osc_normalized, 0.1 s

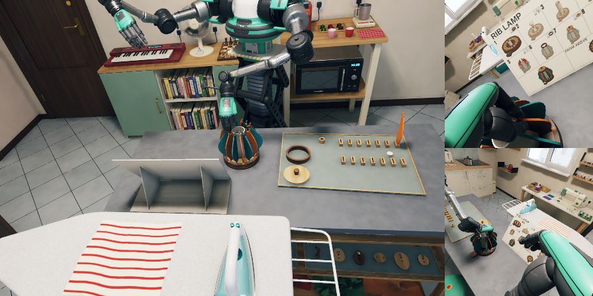R 533 -213 1339, -34 26 -90, 59 81 1, 96, tips 15 -12 123, 21 106 124, 4 106 125, -13 107 122, -28 104 102. L 504 156 963, 5 -3 -100, -82 -58 -3, 0, tips 15 -34 125, 17 -51 125, 7 -44 67, -10 -42 59, -21 -41 54. Base. Camera 1333 901 1764, -56 -53 -63, -60 79 -13

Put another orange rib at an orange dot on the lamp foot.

[0.000, 0.000, 0.000, 0.000, 0.000, 0.000, -1.00, 0.000, 0.000, 0.000, 0.000, 0.000, 0.000, 0.000, 0.000, 0.000, 0.000, 0.000, 0.000, 0.000, 0.000, 0.000, 0.000, 0.000, 0.000, 0.000, 0.000, 0.000, 0.99, 0.000, 0.015, 0.000, -0.002, -0.024, 0.002, 0.000, 0.000, 0.000, 0.000, 0.000, 0.000, 0.000, 0.000, 0.000, 0.000, 0.000, 0.000]
